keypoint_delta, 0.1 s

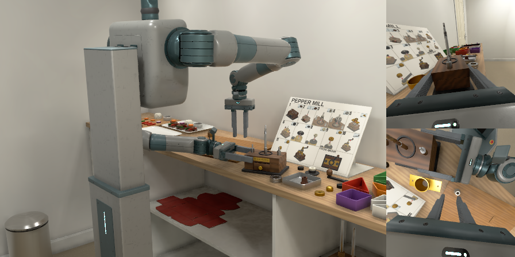R 198 491 2022, 0 100 0, -91 1 41, 38. L 243 549 1862, 87 8 -48, -48 0 -88, 100. Base. Camera 607, -1 22 98, 100 3 0

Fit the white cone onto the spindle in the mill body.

R473521510500501507494500492 L500500500506501511495501494 B500500500
